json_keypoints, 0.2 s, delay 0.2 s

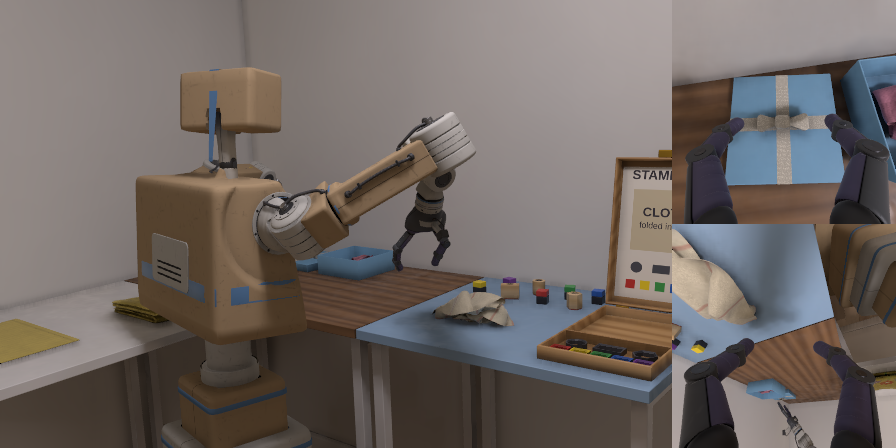R 406 -166 157, 11 41 -91, -96 26 0, 70, tips 0 -43 146, 0 43 147. L 604 621 82, 61 8 -79, 13 -99 0, 96, tips 0 57 146, 0 -56 147. Base. Camera -652 -1417 521, 55 82 -16, 82 -56 -5
{"right": {"points": [392.9, -214.9, 265.5, 449.6, -177.9, 156.7, 362.8, -154.1, 156.8], "thumb": [0.0, -43.4, 145.7], "index": [0.0, 43.1, 147.1]}, "left": {"points": [530.8, 611.7, 176.1, 611.3, 563.6, 81.5, 596.8, 678.4, 81.6], "thumb": [0.0, 56.5, 146.2], "index": [0.0, -55.8, 146.8]}, "base": [0.0, 0.0, 0.000]}

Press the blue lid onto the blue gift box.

{"right": {"points": [392.4, -215.1, 265.7, 449.0, -177.9, 157.0, 362.3, -154.2, 157.1], "index": [0.0, 42.3, 147.5]}, "left": {"points": [538.1, 613.0, 144.1, 619.2, 565.2, 49.8, 604.6, 680.0, 50.1], "thumb": [0.0, 56.3, 146.5], "index": [0.0, -56.1, 147.1]}}
